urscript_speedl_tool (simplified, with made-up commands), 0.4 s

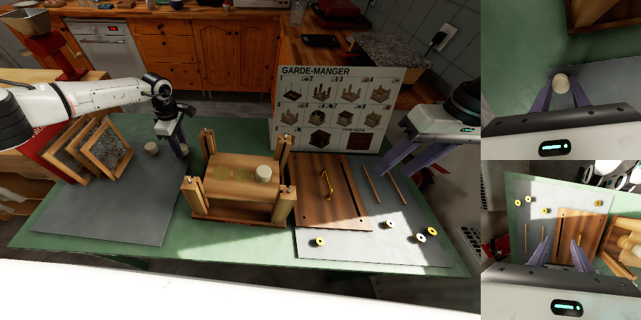R 362 348 236, -1 100 1, -100 -1 6, 50. L -225 520 447, 0 100 0, -11 0 -99, 42. Base. Head 6 53. Camera 547, 0 80 61, 100 0 0

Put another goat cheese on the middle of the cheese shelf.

right: speedl(in_tool([0.000, 0.000, 0.000, 0.00, 0.00, 0.00]), a=5)
right: rq_move(155)
left: speedl(in_tool([0.000, 0.004, -0.097, 0.00, 0.00, 0.00]), a=5)
left: rq_move(174)
set_base([0.000, 0.000, 0.000])
set_head([0.00, 0.00])
